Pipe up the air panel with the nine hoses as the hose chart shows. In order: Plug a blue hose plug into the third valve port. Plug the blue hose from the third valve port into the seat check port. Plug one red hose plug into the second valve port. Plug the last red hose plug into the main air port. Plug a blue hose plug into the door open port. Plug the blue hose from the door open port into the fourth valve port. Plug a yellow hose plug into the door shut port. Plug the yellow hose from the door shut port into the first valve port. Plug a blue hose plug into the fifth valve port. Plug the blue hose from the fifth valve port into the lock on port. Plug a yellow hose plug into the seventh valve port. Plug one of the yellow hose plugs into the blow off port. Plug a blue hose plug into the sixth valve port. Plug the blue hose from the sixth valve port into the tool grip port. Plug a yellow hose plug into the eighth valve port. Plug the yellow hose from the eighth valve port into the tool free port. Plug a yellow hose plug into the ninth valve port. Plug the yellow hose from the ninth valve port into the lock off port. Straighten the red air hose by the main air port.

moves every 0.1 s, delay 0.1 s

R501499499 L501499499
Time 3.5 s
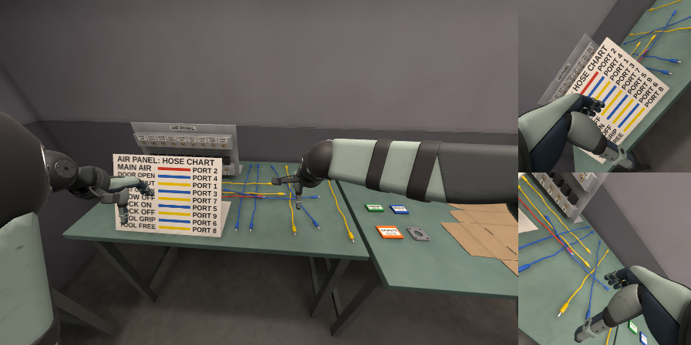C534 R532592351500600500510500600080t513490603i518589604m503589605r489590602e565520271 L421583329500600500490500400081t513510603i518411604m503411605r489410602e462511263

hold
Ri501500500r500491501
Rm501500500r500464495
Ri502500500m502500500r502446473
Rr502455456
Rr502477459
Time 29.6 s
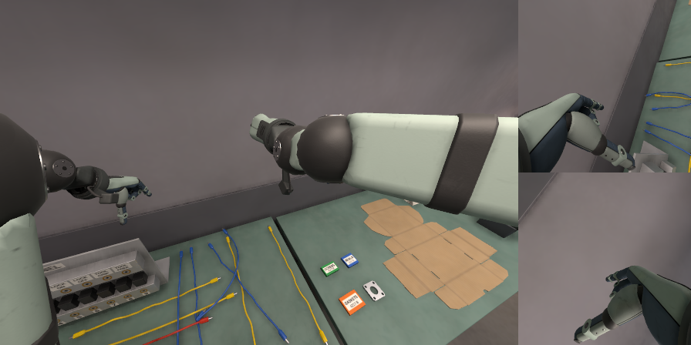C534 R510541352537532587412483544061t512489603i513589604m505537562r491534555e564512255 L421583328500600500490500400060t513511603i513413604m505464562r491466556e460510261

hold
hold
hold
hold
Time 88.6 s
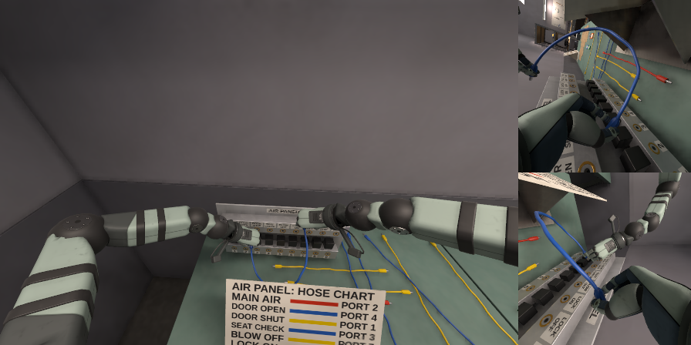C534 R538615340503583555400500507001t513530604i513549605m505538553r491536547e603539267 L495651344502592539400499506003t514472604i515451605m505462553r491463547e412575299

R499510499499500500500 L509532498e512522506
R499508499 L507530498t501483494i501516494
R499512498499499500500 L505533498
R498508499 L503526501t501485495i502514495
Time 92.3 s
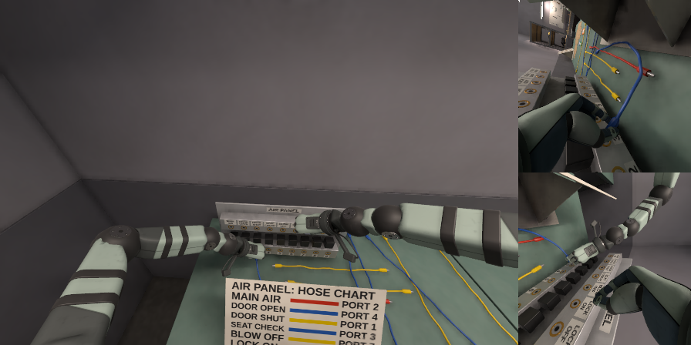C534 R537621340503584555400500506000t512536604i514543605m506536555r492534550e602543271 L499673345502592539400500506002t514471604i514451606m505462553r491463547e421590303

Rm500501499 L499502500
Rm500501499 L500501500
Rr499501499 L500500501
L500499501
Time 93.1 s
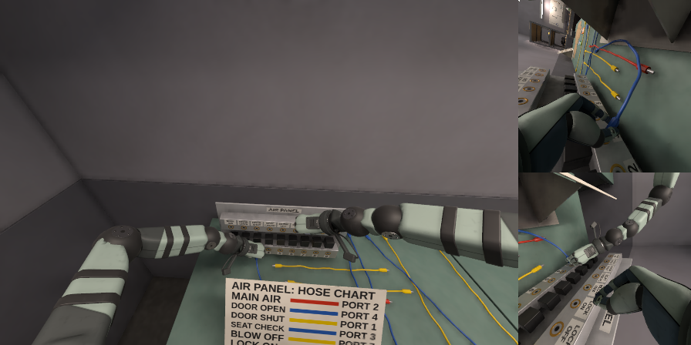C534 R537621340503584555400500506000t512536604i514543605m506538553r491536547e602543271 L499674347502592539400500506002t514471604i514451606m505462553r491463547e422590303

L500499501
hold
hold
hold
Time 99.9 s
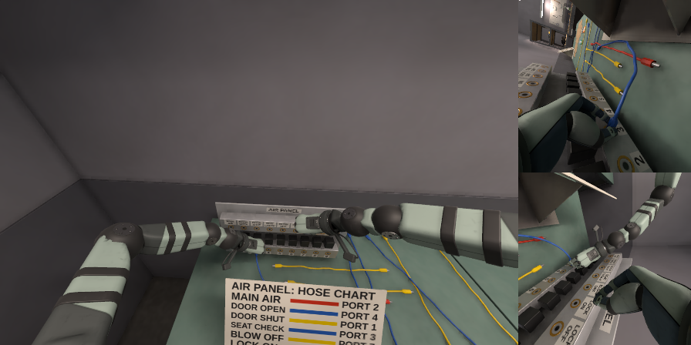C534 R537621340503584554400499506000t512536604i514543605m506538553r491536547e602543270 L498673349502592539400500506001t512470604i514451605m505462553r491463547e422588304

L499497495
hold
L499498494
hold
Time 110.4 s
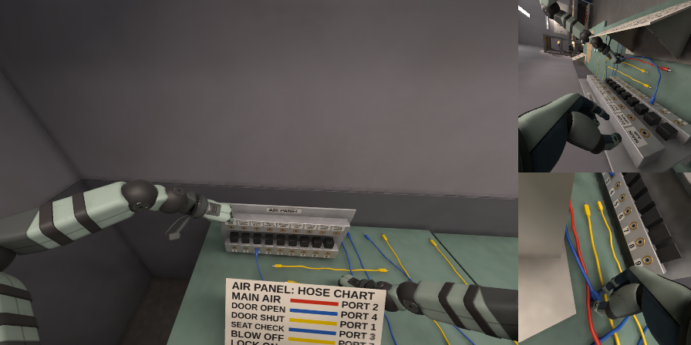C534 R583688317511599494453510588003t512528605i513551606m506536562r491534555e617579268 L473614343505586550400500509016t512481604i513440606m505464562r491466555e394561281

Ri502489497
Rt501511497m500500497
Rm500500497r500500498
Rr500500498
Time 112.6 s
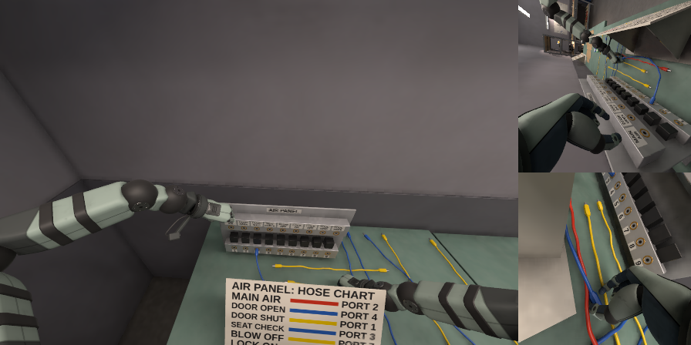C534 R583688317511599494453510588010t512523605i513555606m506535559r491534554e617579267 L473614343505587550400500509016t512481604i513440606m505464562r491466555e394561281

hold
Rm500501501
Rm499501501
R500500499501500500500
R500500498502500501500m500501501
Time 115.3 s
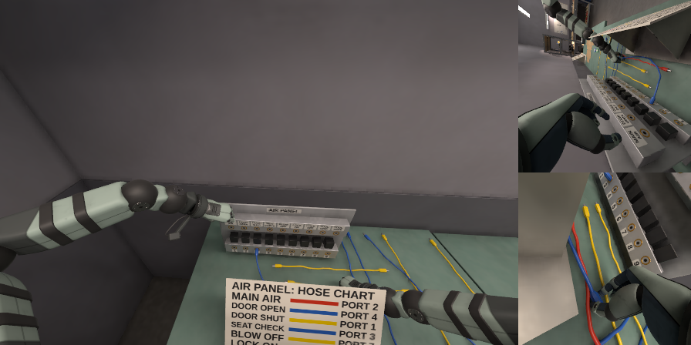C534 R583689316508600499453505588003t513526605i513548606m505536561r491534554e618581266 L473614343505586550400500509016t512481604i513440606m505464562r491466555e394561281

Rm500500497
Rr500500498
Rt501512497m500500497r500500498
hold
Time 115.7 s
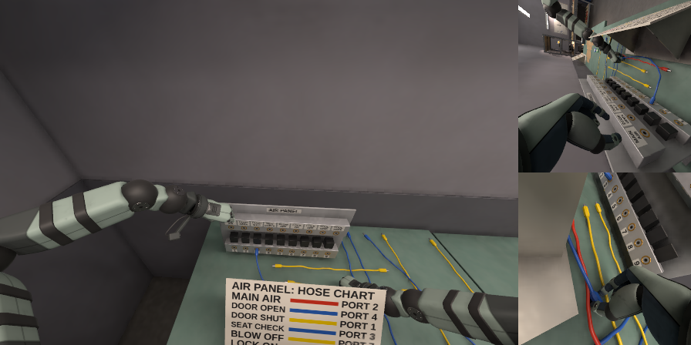C534 R583689316508600499453505588003t513526605i514548606m505537557r491534551e618581266 L473614343505586550400500509016t512481604i513440606m505464562r491466555e394561281

Rm500500497r500500498
hold
Rm500500498r500501498
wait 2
Rt501514496i502487495m500501499r500501499
Rt501517494i502483493r500501499
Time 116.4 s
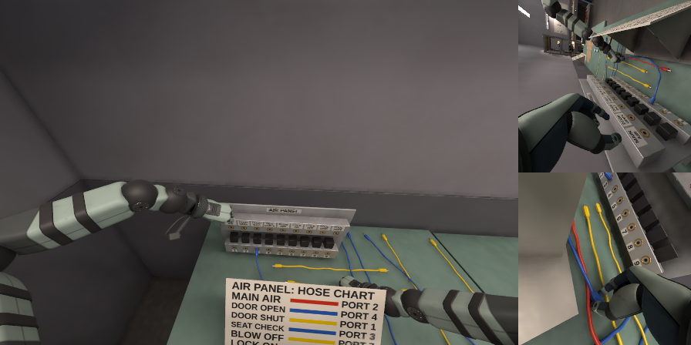C534 R583689316508600499453505588003t513526605i514548606m505537554r491535548e618581266 L473614343505586550400500509016t512481604i513440606m505464562r491466555e394561281

hold
Rt501518494r500501499
hold
hold
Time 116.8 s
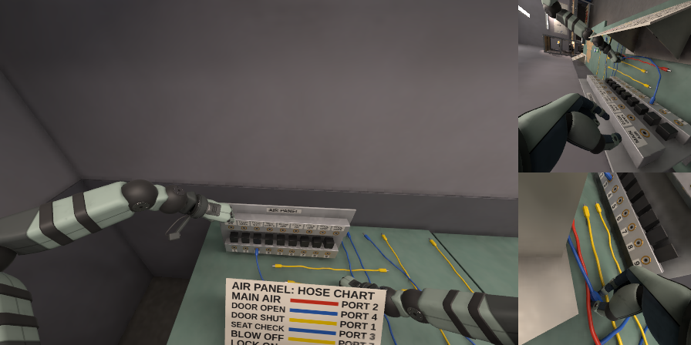C534 R583689316508600499453505588003t512527605i513548606m505538553r491536547e618581266 L473614343505587550400500509016t512481604i513440606m505464562r491466555e394561281

R502497500
R503493502
R505489505
R506487506
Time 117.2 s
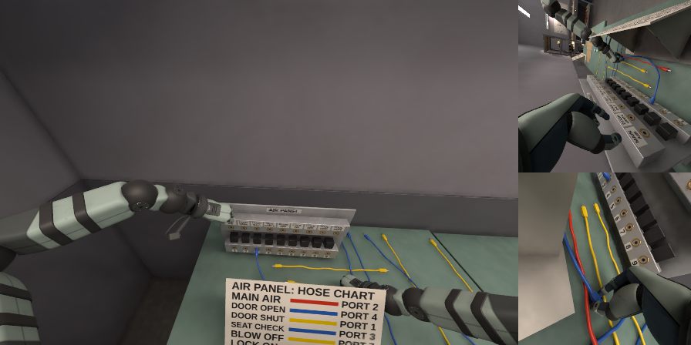C534 R584687318508600499453505588003t512527605i513548606m505538553r491536547e619579265 L473614343505587550400500509016t512481604i513440606m505464562r491466555e394561281

R506486507501499500500
R503486508501497499500
R502487507501495498500
R500488507501493498500
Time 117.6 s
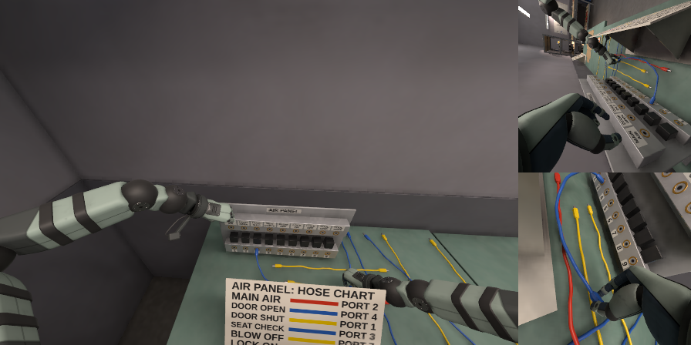C534 R586682321509600500451504587003t511527605i513548606m505538553r491536547e619577264 L473614343505586550400500509016t512481604i513440606m505464562r491466555e394561281

R500490506501492498500
R500491506501492498500
R499491506501492498500
R499492505501492498500
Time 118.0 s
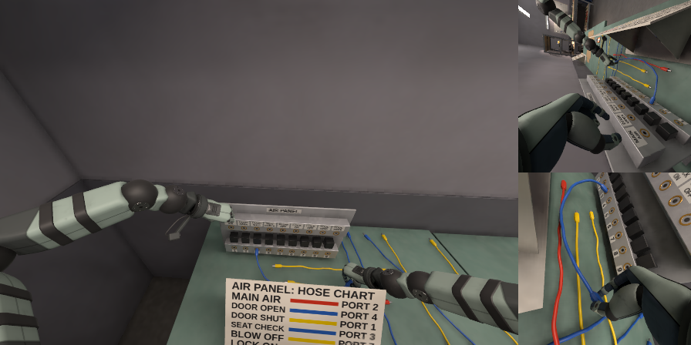C534 R586678324512599503441505581003t511527605i513548606m505538553r491536547e618574265 L473614343505587550400500509016t512481604i513440606m505464562r491466555e394561281

R499492505502492498500
R499493505502492498500
R498494505501492498500
R498494505501493498500
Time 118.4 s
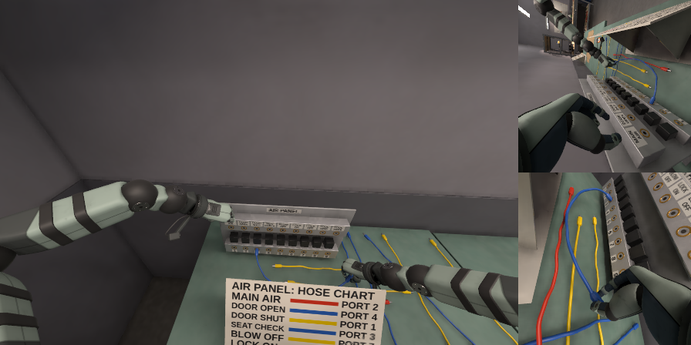C534 R586675326514599506432505574003t511527605i513548606m505538553r491536547e617571266 L473614343505586550400500509016t512481604i513440606m505464562r491466555e394561281

R498493504501493498500
R498494504502492498500
R498494503502492498500
R497494503501492498500
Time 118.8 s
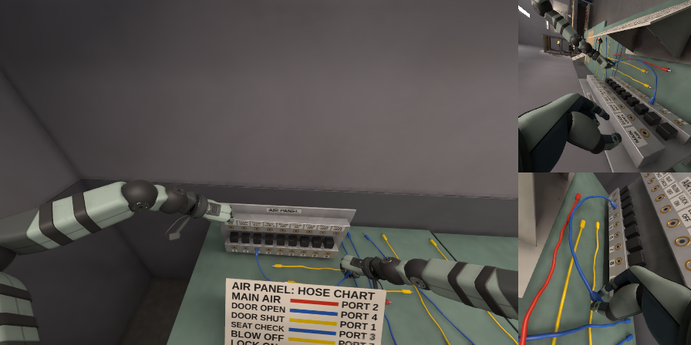C534 R585672329516598511424506565003t511527605i513548606m505538553r491536547e616569268 L473614343505587550400500509016t512481604i513440606m505464562r491466555e394561281

R497494503501492498500
R497494503501492498500
R497494503501492498500
R497494503501493498500
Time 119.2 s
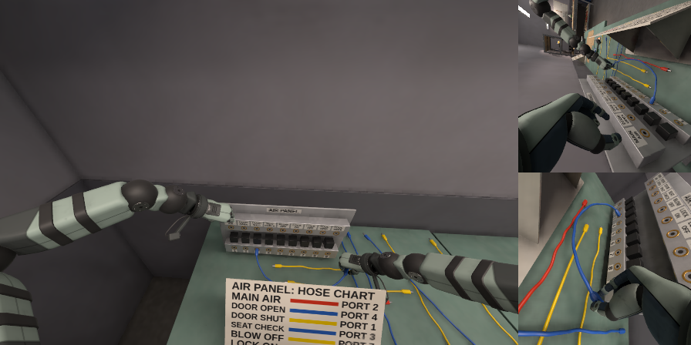C534 R584670331518597514417507555003t511527605i513548606m505538553r491536547e614567270 L473614343505587550400500509016t512481604i513440606m505464562r491466555e394561281

R497493503502493498500e498499502
R497492502502492498500
R496492501501492498500
R496492501501492498500
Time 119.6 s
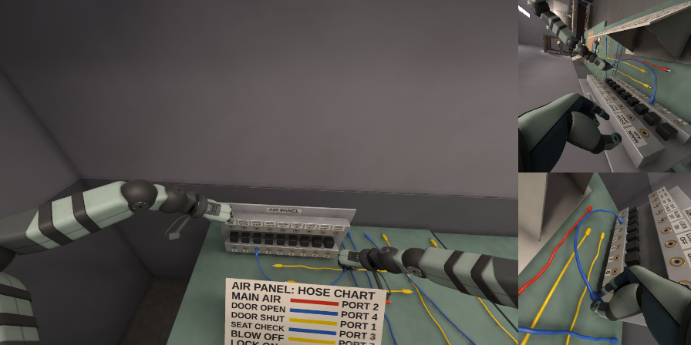C534 R583667332519597518412508546003t511527605i513548606m505538553r491536547e613565270 L473613343505586550400500509016t512481604i513440606m505464562r491466555e394561281

R496491502501493498500
R495490502501493498500
R492490501501493498500
R491489501501494499500
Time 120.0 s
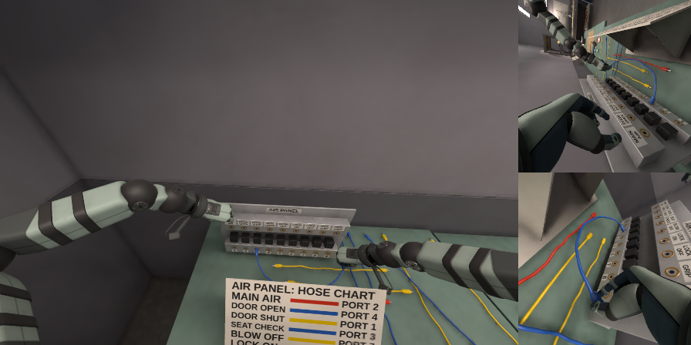C534 R581664333519596521408510538003t511527605i513548606m505538553r491536547e612563271 L473613343505586550400500509016t512481604i513440606m505464562r491466555e394561281

R494493500501497499500
hold
R500499499
hold
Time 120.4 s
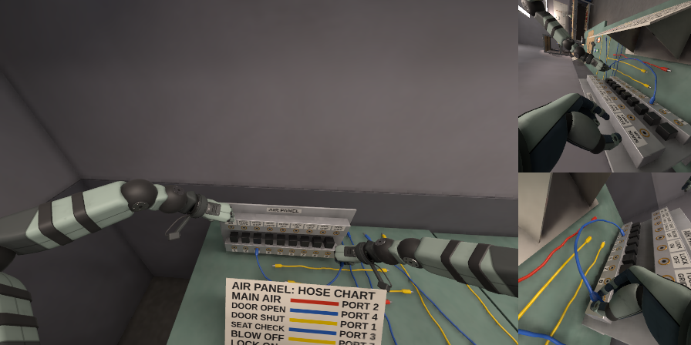C534 R579662334520595523407511534003t511527605i513548606m505538553r491536547e611561272 L473613343505586550400500509016t512481604i513440606m505464562r491466555e394561281

hold
hold
hold
R493493500500497500500
R486488502501495499500t504517494
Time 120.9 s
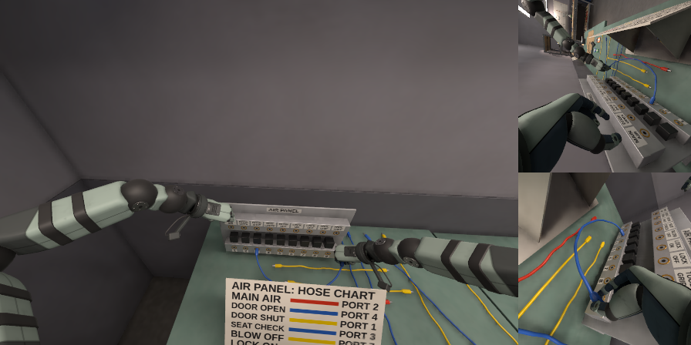C534 R579662334520595523407511534003t511527605i513548606m505538553r491536547e611561271 L473613343505587550400500509016t512481604i513440606m505464562r491466555e394561281

R481485503501494498500
R479485503501494498500
R477484503501494499500
R477485502501494499500
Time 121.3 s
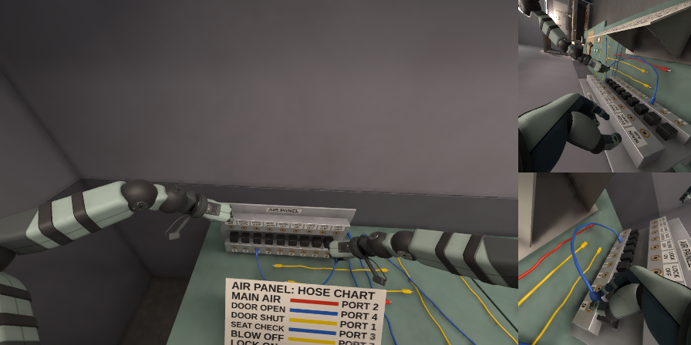C534 R572656335520595526404512527003t513527605i513548606m505538553r491536547e608556274 L473613343505587550400500509016t512481604i513440606m505464562r491466555e394561281

R477485502501494498500
R476486503501494498500t501517494e488492509
R475486503501494499500
R475487503501494499500
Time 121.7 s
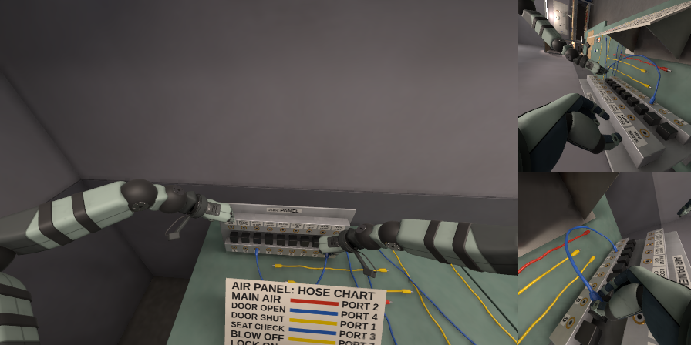C534 R562650337519594529403514518003t513527605i513548606m505538553r491536547e603552276 L473614343505586550400500509016t512481604i513440606m505464562r491466555e394561281

R476489502501494498500
R476490502501494498500
R476491502501495499500
R476492502501495499500
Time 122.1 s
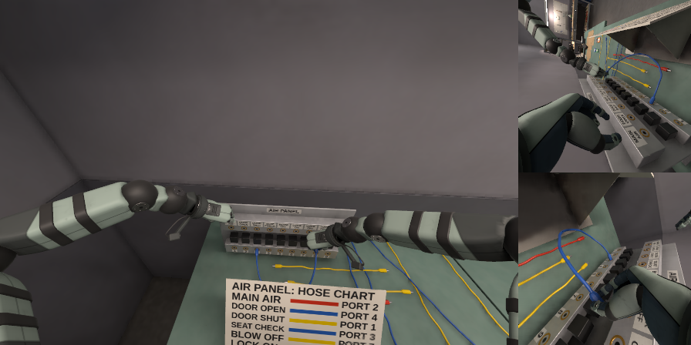C534 R550646338519593532402517509003t512527605i513548606m505538553r491536547e595549281 L473614343505587550400500509016t512481604i513440606m505464562r491466555e394561281

R478494502
R479495502
R479495502
R478495501
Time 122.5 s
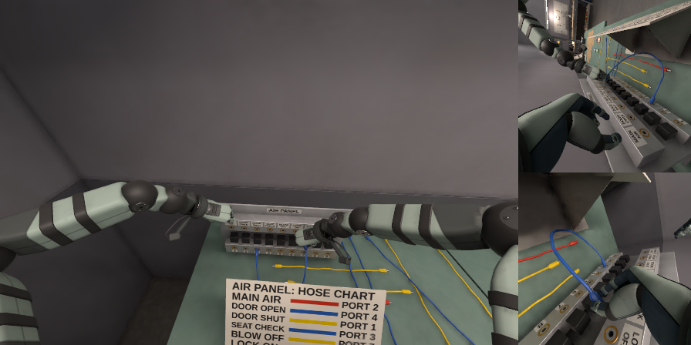C534 R541643340518593533402518506003t512527605i513548606m505538553r491536547e589547284 L473614343505586550400500509016t512481604i513440606m505464562r491466555e394561281

R478496501
R478497501e487503508
R477496502
R477496502
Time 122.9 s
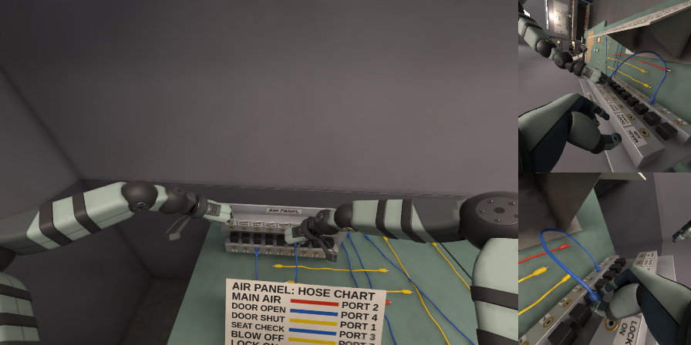C534 R532642341518593533402518506003t512527605i513548606m505538553r491536547e585547286 L473614343505586550400500509016t512481604i513440606m505464562r491466555e394561281

R477497502
R477498501
R476498501
R477498502
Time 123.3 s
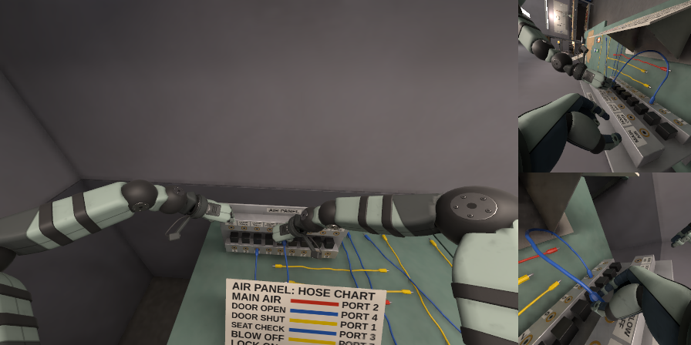C534 R522641342518593533402518506003t511527605i514548606m505538553r491536547e578547289 L473614343505587550400500509016t512481604i513440606m505464562r491466555e394561281

R479498502
R484498500
R488499500
R492499499
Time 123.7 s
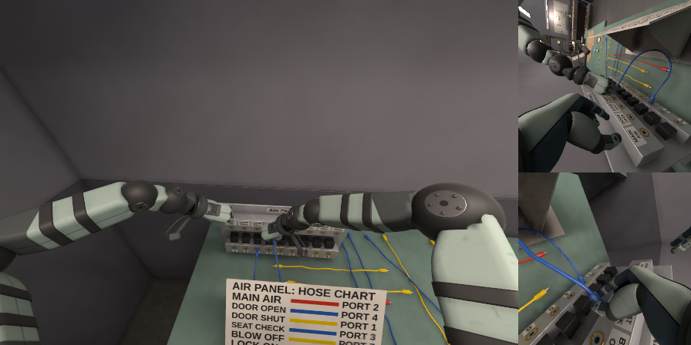C534 R514641343519593533402518506003t511527605i514548606m505538553r491536547e571547291 L473614343505587550400500509016t512481604i513440606m505464562r491466555e394561280

R496499499
hold
hold
hold
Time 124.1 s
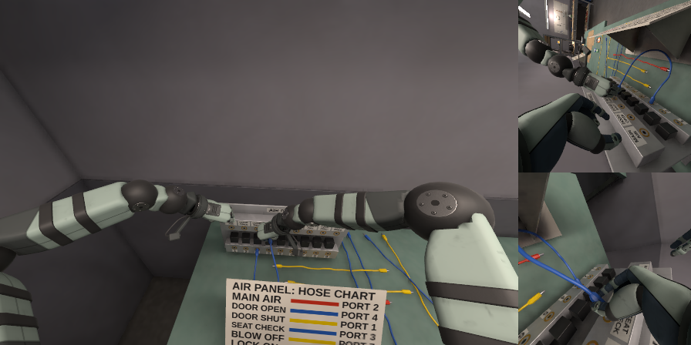C534 R511640343518593533402518506003t511527605i514548606m505538553r491536547e569547291 L473614343505586550400500509016t512481604i513440606m505464562r491466555e394561281

hold
hold
R502499499
hold
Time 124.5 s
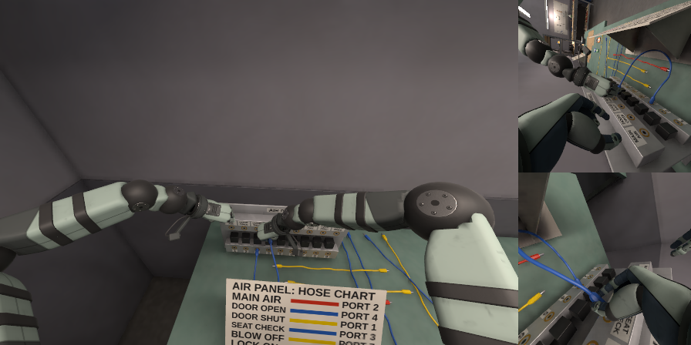C534 R511641343518593533402518506003t511527605i514548606m505538553r491536547e569547291 L473614343505586550400500509016t512481604i513440606m505464562r491466555e394561281

hold
hold
hold
Rt505517495i503483493
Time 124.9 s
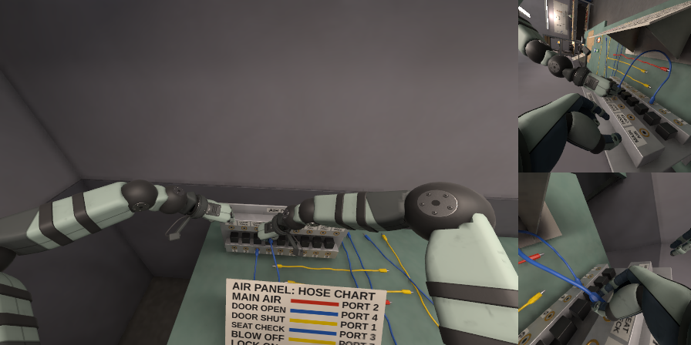C534 R511640343518593533402518506003t511527605i514548606m505538553r491536547e569547291 L473614343505587550400500509016t512481604i513440606m505464562r491466555e394561281

hold
hold
hold
hold
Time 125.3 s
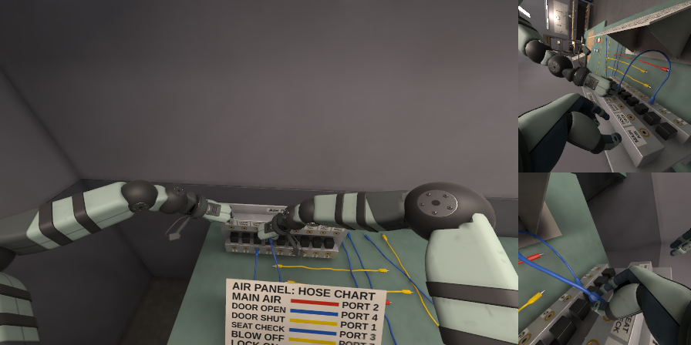C534 R511640343518593533402518506002t511527605i516548606m505538553r491536547e569547291 L473614343505587550400500509016t512481604i513440606m505464562r491466555e394561281

hold
hold
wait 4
Rt506517495
hold
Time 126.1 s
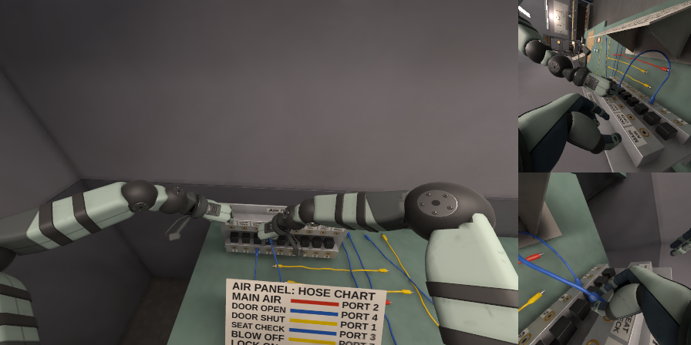C534 R511640343518593533402518506002t511527605i516548606m505538553r491536547e569547291 L473614343505587550400500509016t512481604i513440606m505464562r491466555e394561281

hold
hold
hold
hold
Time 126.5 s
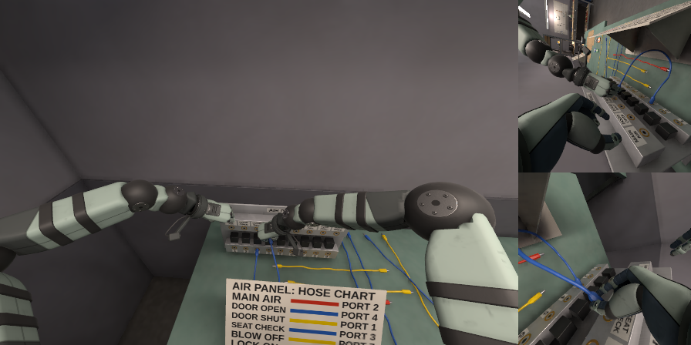C534 R511640343518593533402518506003t513527605i516548606m505538553r491536547e569547291 L473614343505586550400500509016t512481604i513440606m505464562r491466555e394561281

hold
hold
hold
hold
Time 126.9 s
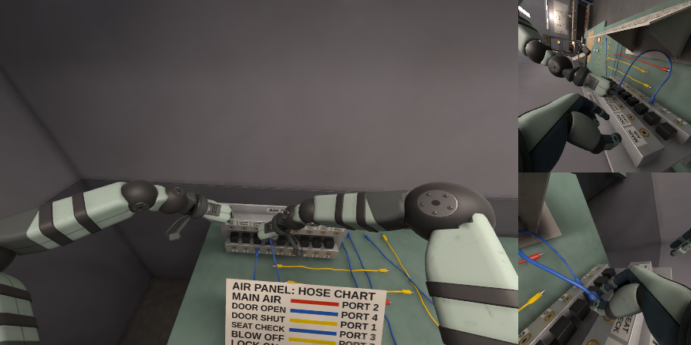C534 R511640343518593533402518506003t513527605i516548606m505538553r491536547e569547291 L473614343505586550400500509016t512481604i513440606m505464562r491466555e394561281

hold
hold
hold
hold
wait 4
